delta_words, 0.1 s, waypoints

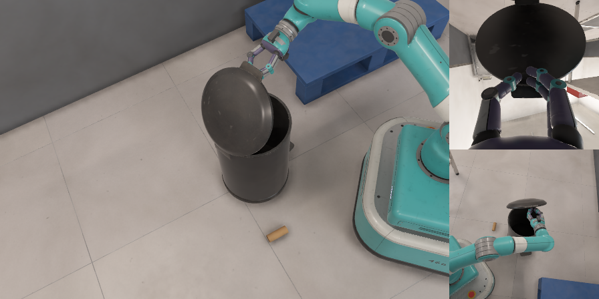R -10 823 723, -68 35 -65, 69 0 -72, 6, tips 0 -10 122, 10 10 123, -10 9 123. Camera 1360, -9 86 51, 99 10 0

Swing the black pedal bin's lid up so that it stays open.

R left 90 up 50 near 90 tipaway 0 open 1t500500500i500500500m500501500
